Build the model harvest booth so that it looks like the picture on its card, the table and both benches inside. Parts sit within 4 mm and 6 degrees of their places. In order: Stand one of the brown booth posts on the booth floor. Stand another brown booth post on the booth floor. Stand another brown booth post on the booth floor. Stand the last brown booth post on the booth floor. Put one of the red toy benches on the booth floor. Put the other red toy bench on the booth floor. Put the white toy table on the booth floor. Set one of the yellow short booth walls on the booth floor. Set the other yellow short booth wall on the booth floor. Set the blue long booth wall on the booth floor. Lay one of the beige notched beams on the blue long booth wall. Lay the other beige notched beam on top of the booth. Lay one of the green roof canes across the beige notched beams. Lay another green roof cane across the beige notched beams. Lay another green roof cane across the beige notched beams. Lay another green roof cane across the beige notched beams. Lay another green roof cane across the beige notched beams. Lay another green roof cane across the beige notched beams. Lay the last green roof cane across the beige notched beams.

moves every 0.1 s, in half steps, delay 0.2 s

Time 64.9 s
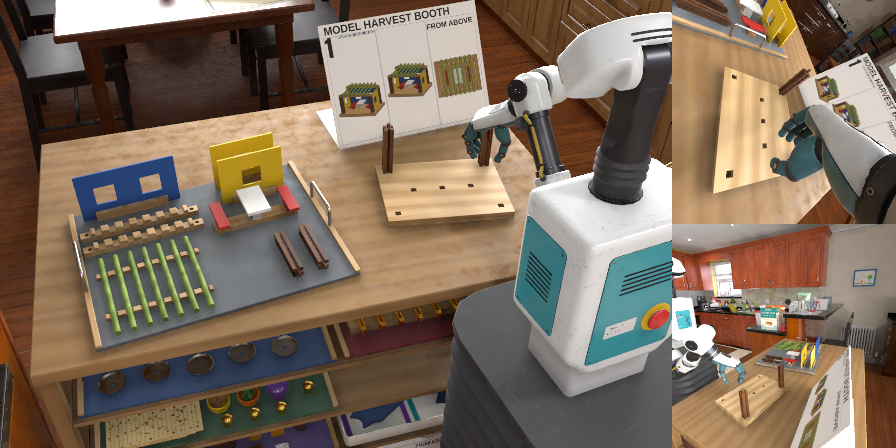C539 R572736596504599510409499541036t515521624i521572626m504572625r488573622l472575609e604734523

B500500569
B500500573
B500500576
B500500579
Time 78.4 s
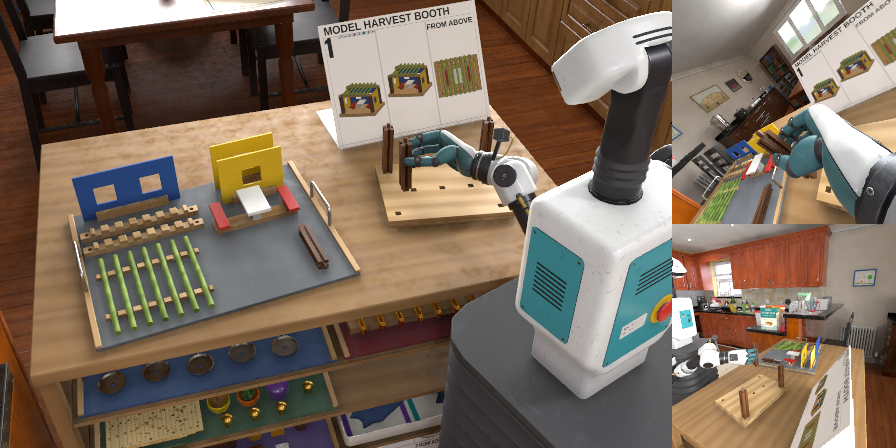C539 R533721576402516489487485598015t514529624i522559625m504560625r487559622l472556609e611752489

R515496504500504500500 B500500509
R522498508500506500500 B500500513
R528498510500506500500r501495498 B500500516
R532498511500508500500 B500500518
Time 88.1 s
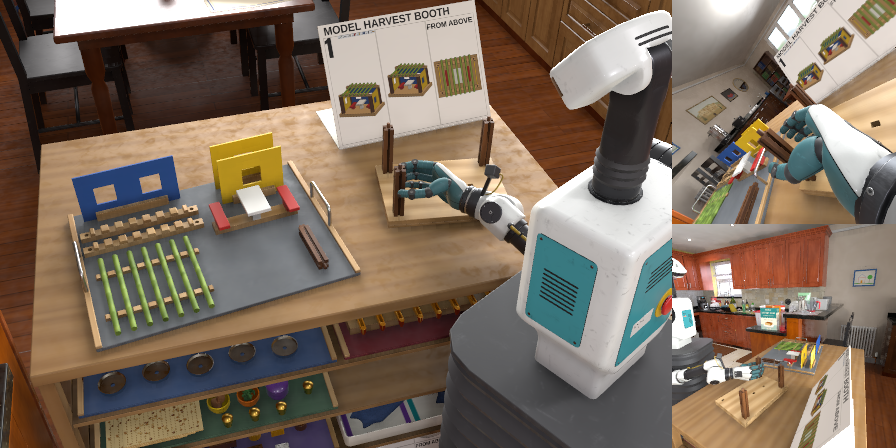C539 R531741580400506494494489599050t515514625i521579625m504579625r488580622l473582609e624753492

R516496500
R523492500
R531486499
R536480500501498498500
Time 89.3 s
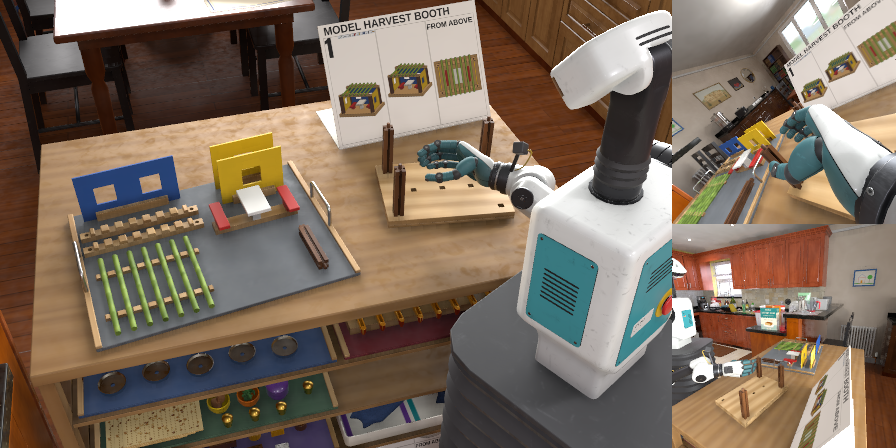C539 R544730580403521485480478596045t515518624i521578625m504578625r488579622l473580609e647746506

R494478498520482478500t500508499i500496500m500498500
R494478498520482478500t500500501m500497500r500496500l500497500
R494478498520482478500t500506500i500497500l500498500
R493480497520482478500t500497500i500499500
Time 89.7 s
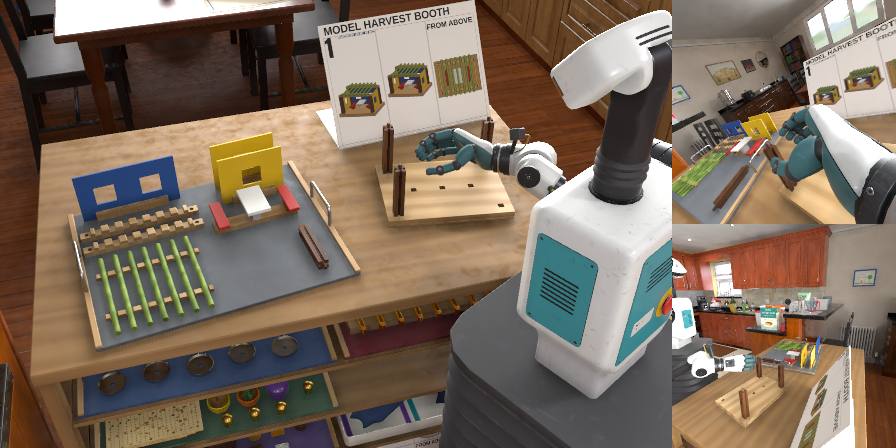C539 R543727580411539477464469588035t515524624i521573625m504574625r488574622l472576609e651741516

R493480497520484478500t500498500
R493480497520484478500
R493480497520482478500
R491480495520482478500
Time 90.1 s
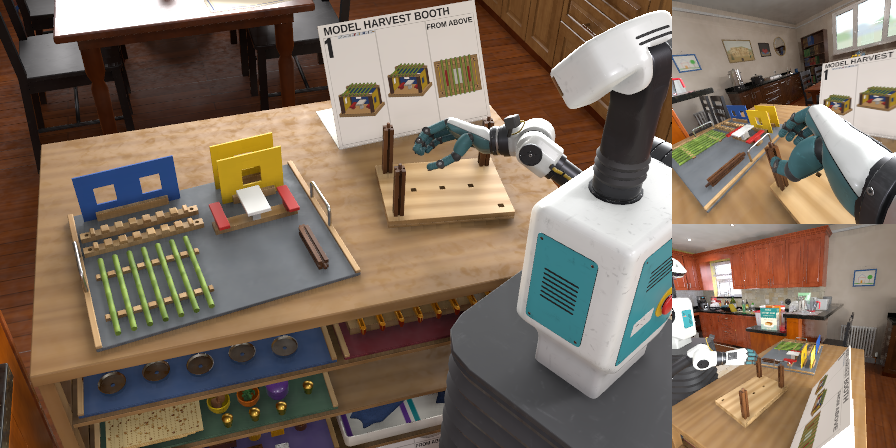C539 R542724579422557474448464577035t515522624i521572625m504573625r488573622l472575609e649737525

R493478497520482478500
R492480494520482478500
R492480494520482478500
R491480495520482478500
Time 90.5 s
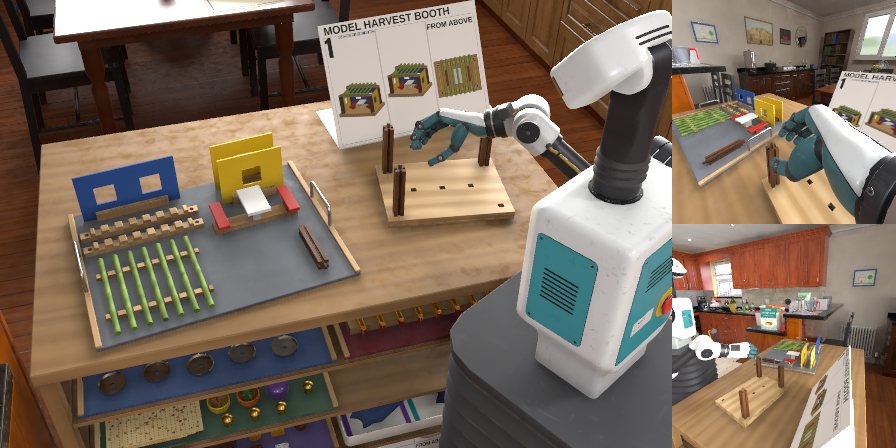C539 R541721579436573474432464564035t515522624i521572625m504573625r488573622l472575609e643735531

R491480495520482478500
R491480495520482478500
R492480494519484479500
R492482494519484479500
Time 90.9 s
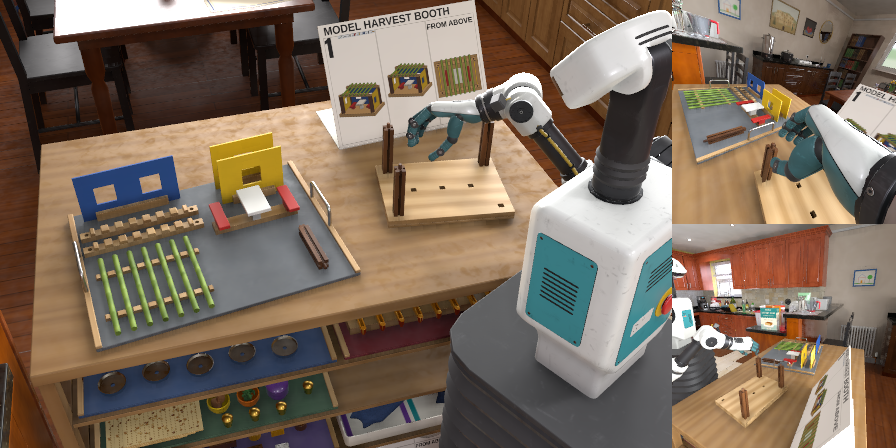C539 R540717578455587479418468547035t515522624i521572625m504573625r488573622l472575609e630735536

R494484495517486483500
R494486495511488486500
R497490495509492489500
R497492495505496494500
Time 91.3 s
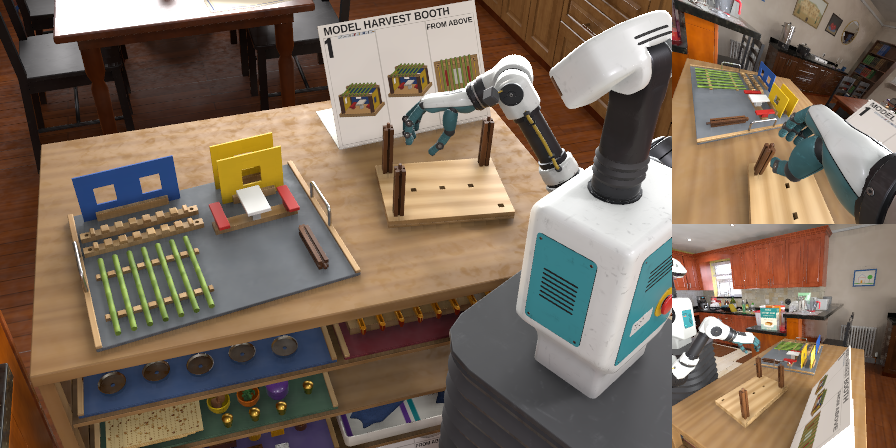C539 R540715578466593484411474536035t515522624i521572625m504573625r488573622l472575609e618734539

R497494498504498498500
hold
hold
hold
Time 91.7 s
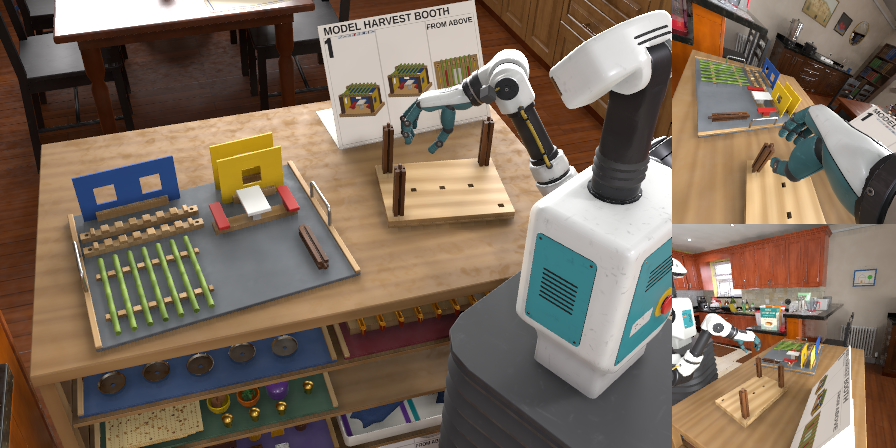C539 R539715578469594486409475533035t515522624i521572625m504573625r488573622l472575609e614734539

B500500504
B500500515
B500500529
B500500543
B500500556
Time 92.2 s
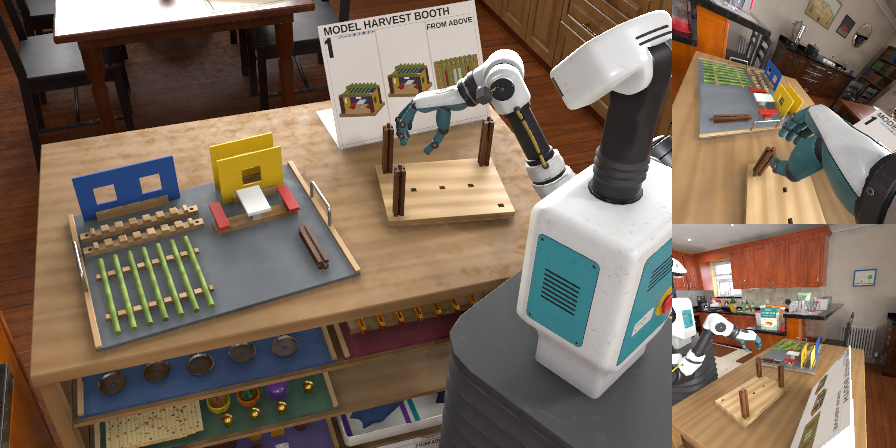C539 R531715575470594484407475528035t515522624i521572625m504573625r488573622l472575609e610734540

B500500564
B500500569
B500500569
B500500565
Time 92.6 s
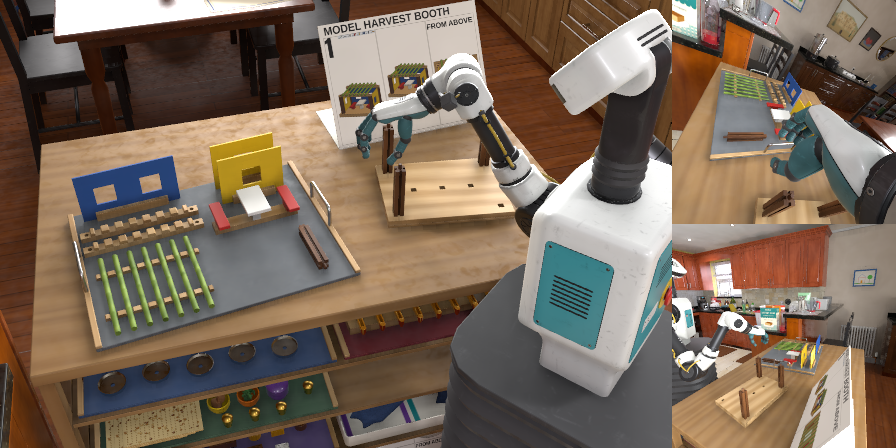C539 R508715561474594479404475509035t515522624i521572625m504573625r488573622l472575609e593734542

R502496497 B500500558
B500500547
B500500534
B500500519
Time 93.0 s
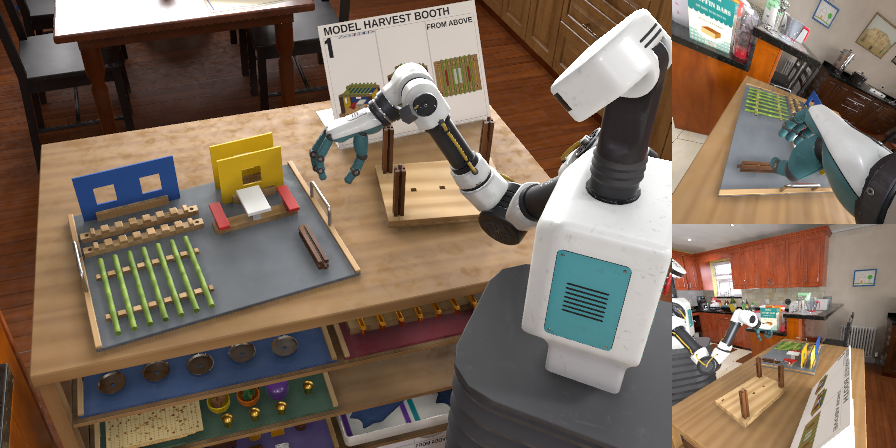C539 R493715548477594475403475494035t515522624i521572625m504573625r488573622l472575609e578734542

hold
hold
hold
hold
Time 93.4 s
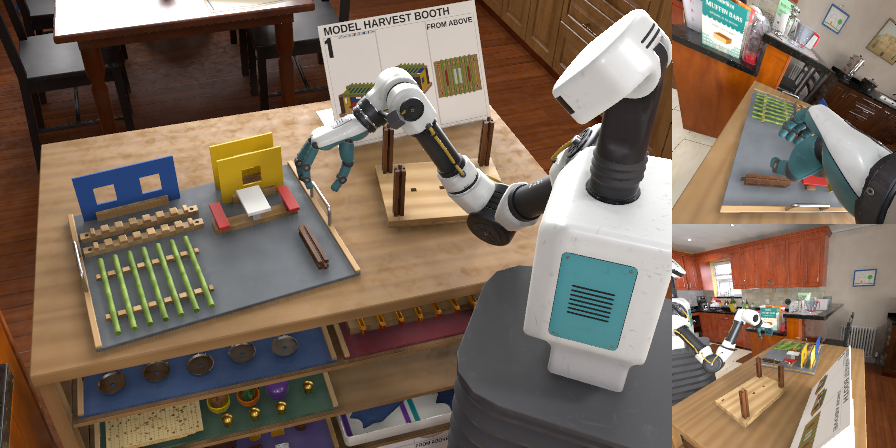C539 R490715545478594474404475491035t515522624i521572625m504573625r488573622l472575609e575734542

hold
R500502497503498500500
R500510497507496498500
R497524498509494495500
R494534498512492494500
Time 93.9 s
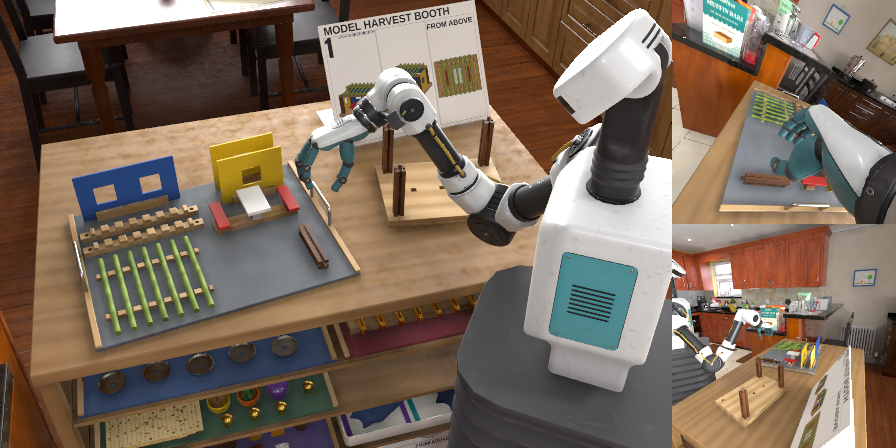C539 R490717545479595477404476488035t515522624i521572625m504573625r488573622l472575609e574734541

R494548498518490494500
R494558498522488492500
R491564498526486490500
R488566498526484490500
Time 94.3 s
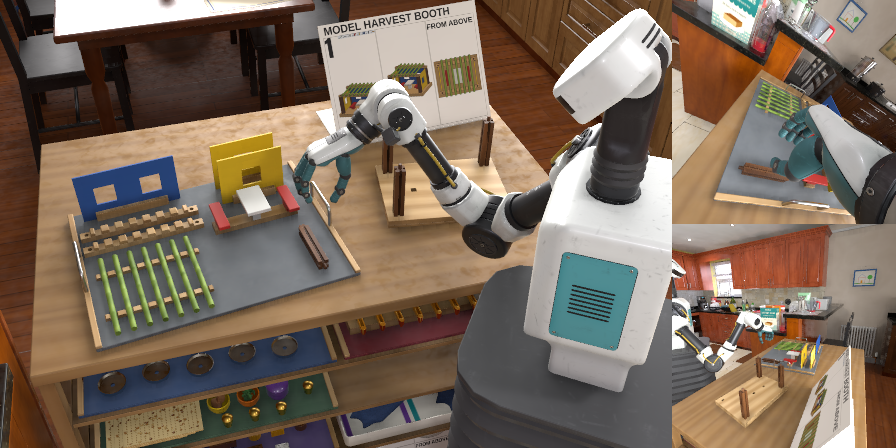C539 R488727546485598486404483480035t515522624i521572625m504573625r488573622l472575609e570737533

R488564498526486490500
R490562500523488490500
R493558499519488492500
R496552499514490496500
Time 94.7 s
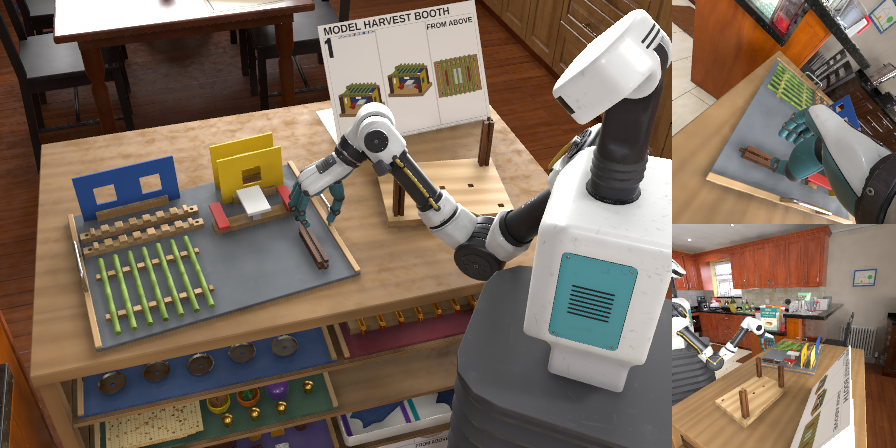C539 R486743547494600504406496466035t515522624i521572625m504573625r488573622l472575609e565740521

R497540500510496498500
R498530499
R498518499503500500500
R501510498
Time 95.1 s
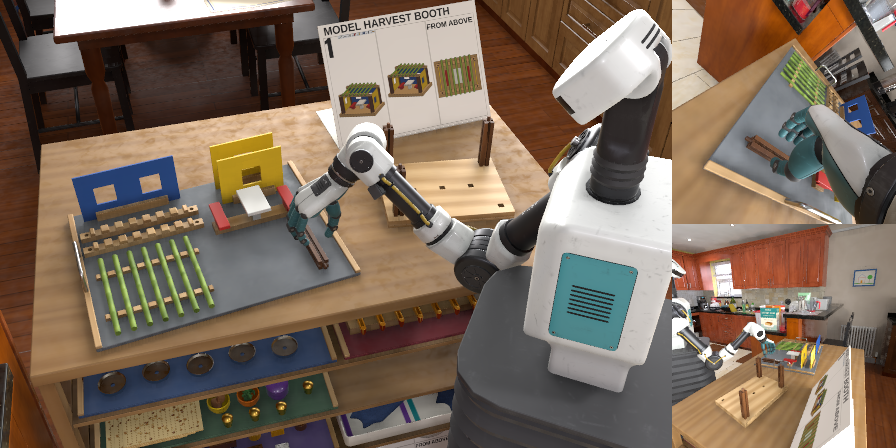C539 R485752547496599509407500463035t515522624i521572625m504573625r488573622l472575609e566742517

R500504497
hold
hold
hold
